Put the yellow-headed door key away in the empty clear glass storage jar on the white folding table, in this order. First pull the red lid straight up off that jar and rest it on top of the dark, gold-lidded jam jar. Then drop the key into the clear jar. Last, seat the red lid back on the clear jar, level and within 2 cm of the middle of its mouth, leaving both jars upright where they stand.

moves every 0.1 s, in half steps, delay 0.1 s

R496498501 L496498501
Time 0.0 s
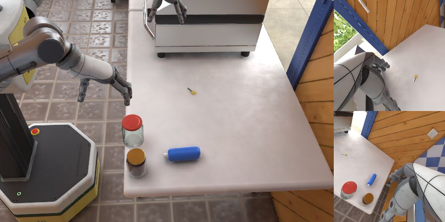C548 R464655406500600500600500505104t509490633i525612635m507613635r489613631e370617353 L508668520500600500400500495104t509510633i525388635m507387635r489387631e451639597

L492504490500502500500
L485510469498506501500
L478518446496510501500
L471526432496512501500
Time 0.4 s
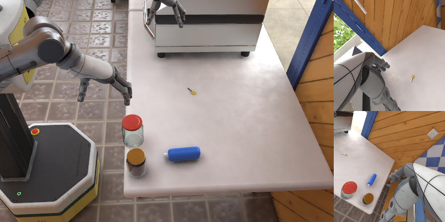C548 R464655406499600500600501505104t509490633i525612635m507613635r489613631e370617353 L506670513499600499400499499104t509510633i525388635m507387635r489387631e453640594

L466532419496514499500
L464534413496516499500
L463534409496516501500
L462534405496516501500
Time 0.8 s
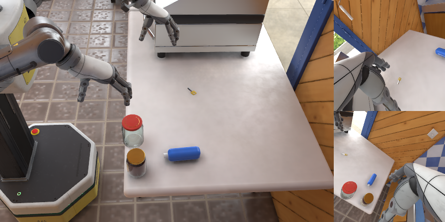C548 R464655406499600500600501505104t509490633i525612635m507613635r489613631e370617353 L499678494499600497400499510104t509510633i525388635m507387635r489387631e458643583

L461534403494516500500
L462534407494516500500e521530432
L462534407496514499500
L462534407496514501500
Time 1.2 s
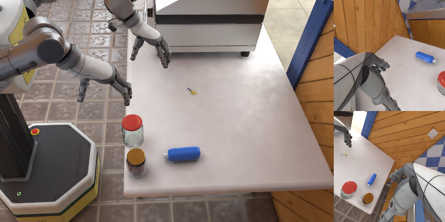C548 R464655406499600500600501505104t509490633i525612635m507613635r489613631e370617353 L491686473498600494402499521104t509510633i525388635m507387635r489387631e463647568

L462534407494516500500
L462534405494516500500
L460538408494516500500
L464542411496516499500
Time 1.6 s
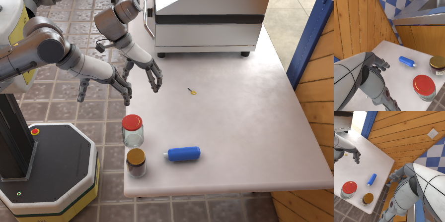C548 R464655406499600500600501505104t509490633i525612635m507613635r489613631e370617353 L484694452496600491405499533104t509510633i525388635m507387635r489387631e465652552

L468548424496514499500e500544437
L475554439494514500500e499548454
L483554461494514500500e501546477
L490546482496512499500
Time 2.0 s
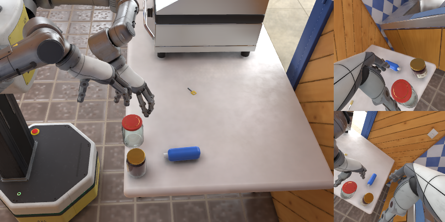C548 R464655406499600500600501505104t509490633i525612635m507613635r489613631e371617353 L478705438495599489410500543104t509510633i525388635m507387635r489387631e465660542

L494530496
L498512501498502501500
hold
hold
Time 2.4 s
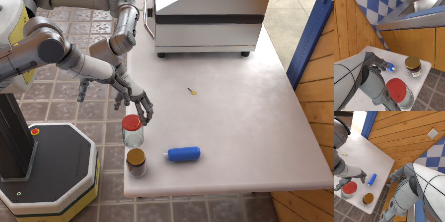C548 R464655406500600500600500505104t509490633i525612635m507613635r489613631e370617353 L478710437494599489411500545104t509510633i525388635m507387635r489387631e465663542

hold
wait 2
L497494503
hold
hold
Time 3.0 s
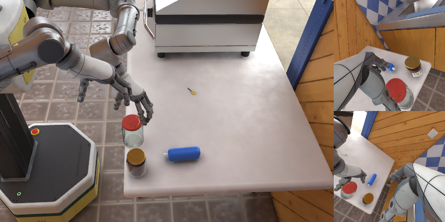C548 R464655406499600500600500505104t509490633i525612635m507613635r489613631e371617353 L478709437494599488411500545104t509510633i525388635m507387635r489387631e465663542

hold
L499510503t500498501i500502501m500502500r500502500
L499522503t501495501i500505501m500506500r500506500
L498532501t501494500i500508500m500509500r500509500
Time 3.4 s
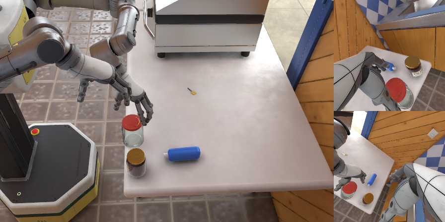C548 R464655406499600500600500505104t509490633i525612635m507613635r489613631e371617353 L478711437494599488411500545100t509507634i525392636m506390635r489390631e465664542

L500538500t501495500i500506499m500505500r500505500
L500536500t501496500i500501499m500505500r500504500
L498526501t501497500i500500499
L496516501t500497500i500502500m500501500r500502500
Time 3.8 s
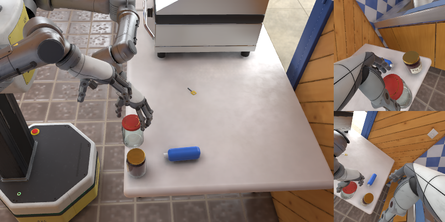C548 R464655406499600500600501505104t509490633i525612635m507613635r489613631e371617353 L478719437494599488411500545088t510501634i525397636m506398635r489397631e465668542

L496510501t500493501i500505500m500501500
Lt500499500i500501500
L499500503t500501500i500499500
Lt500501499i500501500m500502500r500502500
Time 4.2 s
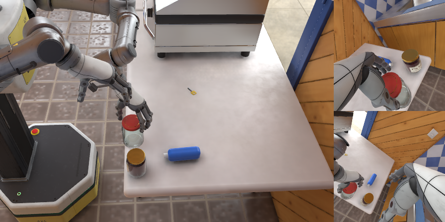C548 R464655406500600500600500505104t509490633i525612635m507613635r489613631e370617353 L478721437494599488411500545084t511498634i525399636m506399635r489397631e464669542

Lt501497500i500505500m500505500r500505500
Lt501496500m500505500r500505500
Lt501495500i500505500m500505500r500505500
Lt501496500i500505500m500505500r500505500
Lt501496500i500505500m500505500r500505500
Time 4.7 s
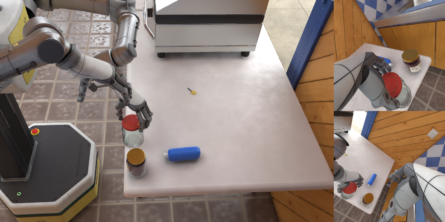C548 R464655406499600500600500505104t509490633i525612635m507613635r489613631e370617353 L478721437494599488411500545073t511494634i525406635m506405635r489404631e464669542

Lt500500501i500505500m501500500r500505500
Lt500501500i500505500m500499500r500505500
Lt500498500i501500500m500501500r500505500
Lt501491500i500501500m500502500
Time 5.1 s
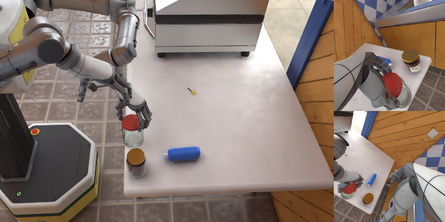C548 R464655406499600500600500505104t509490633i525612635m507613635r489613631e370617353 L478721437494599488411500545071t511495634i525410636m507406635r489410631e464669542

Lt501490500i500502500m500503500
Lt500492500i499503500
Lt500493500
Lt500493500i499504500
Lt500493500
Lt500493500
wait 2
L498496501
L498492501
L497486503
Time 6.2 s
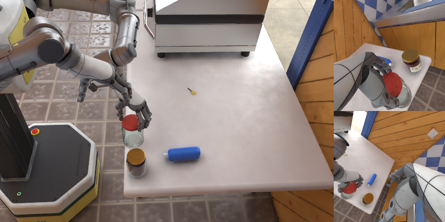C548 R464655406499600500600500505104t509490633i525612635m507613635r489613631e370617353 L478720437494599488411500545068t512492634i525410636m507406635r489411631e464669542

L497480503
L499472503
L498466501
L498464501
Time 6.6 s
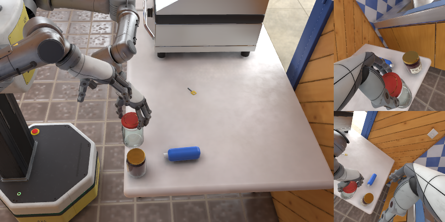C548 R464655406499600500600501505104t509490633i525612635m507613635r489613631e370617353 L478715437494599488411500545068t512492634i525410636m507406635r489411631e465666542

L498466501
L499478503
Lt500493500i500503500
Lt500493500
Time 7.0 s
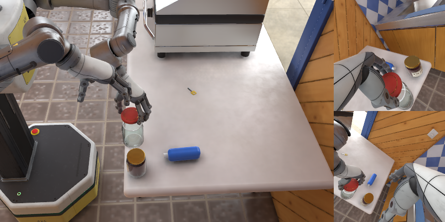C548 R464655406500600500600500505104t509490633i525612635m507613635r489613631e370617353 L478710437494599488411500545068t512492634i525410636m507406635r489411631e465663542

Lt500493500
Lt500493500
Lt500493500
L499498492t500493500
L502498474t500493500e497508472
L504498454t500493500e493508454
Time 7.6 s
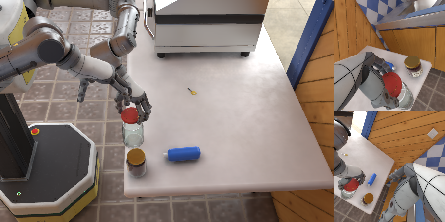C548 R464655406500600500600500505104t509490633i525612635m507613635r489613631e371617353 L478710435494599488411500545069t512492634i525410636m507406635r489411631e464663539

L507498439t500493500e490504440
L509496427t500493500e485498429
L509500419t500493500e476504415
L509504415t500493500e473492414
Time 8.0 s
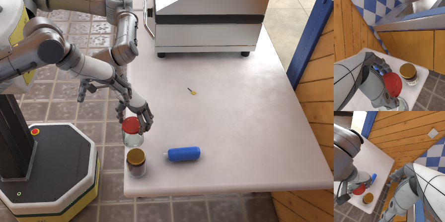C548 R464655406499600500600501505104t509490633i525612635m507613635r489613631e371617353 L481711421493599489411499545068t512492634i525410636m507406635r489411631e461663524

L508514417t500493500e466476412
L507526434t500493500e469474426
L504540463t500493500e478488455
L502544487t500493500e487494481
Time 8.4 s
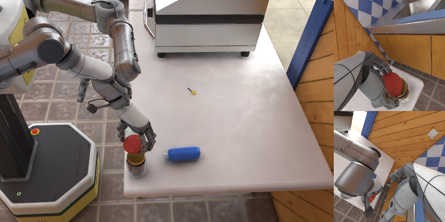C548 R464655406499600500600501505104t509490633i525612635m507613635r489613631e371617353 L483717405493599489411499545068t512492634i525410636m507406635r489411631e455659509

L500540500t500493500e494494487
L499528503t500493500e495496491
L499514503t500493500e496492493
L499508503t500493500
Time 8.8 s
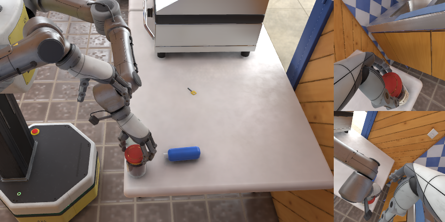C548 R464655406499600500600501505104t509490633i525612635m507613635r489613631e371617353 L483724404494599489411500545068t512492634i525410636m507406635r489411631e454657508

Lt500493500
L497500503t500493500
Lt500493500
Lt500493500
Lt500496500i500502500m500502500r500501500
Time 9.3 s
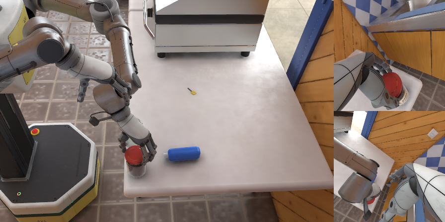C548 R464655406499600500600500505104t509490633i525612635m507613635r489613631e371617353 L483724404494599488411500545068t512492634i525410636m507406635r489411631e454657508

L496498501t500499500i500500501m500500501r500500501e496494493
Lt500501500i500499500m500499500r500499500e496494493
L499496503
L499492503t500501500i500499499m500499499r500499499
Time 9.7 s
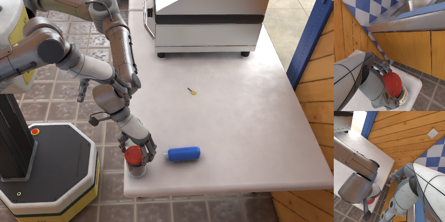C548 R464655406499600500600501505104t509490633i525612635m507613635r489613631e371617353 L483724404494599488411500545071t511494634i525409636m507405636r489410631e454655507

L499486503t500501500i500498500m500498500r500498500e496488495
L498474501t499505500i500495500m500495500r500495500e494478496
L498462501t499508500i500489500m500492500r500488500
L497458503t499508500i500489500m500492500r500486500
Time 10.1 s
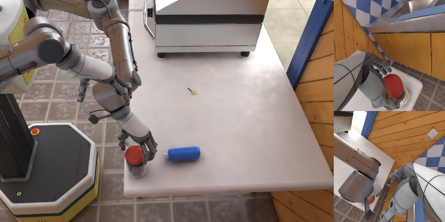C548 R464655406499600500600500505104t509490633i525612635m507613635r489613631e371617353 L483719404494599488411500545082t511499634i525402636m507400635r489404631e453651507

L497460503e494470496
L497472503e492470496
L498486501
hold
